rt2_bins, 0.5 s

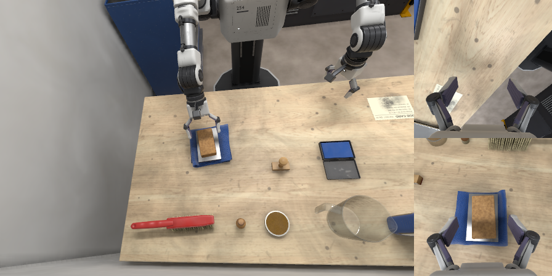R 759 -236 96, 57 10 -81, 17 -99 0, 96. L 590 269 98, -1 0 -100, -87 -50 1, 96. Camera 1112 -129 804, -43 -12 -90, 0 99 -13

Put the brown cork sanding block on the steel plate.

0 97 127 177 128 129 128 0 128 128 128 128 128 128 0
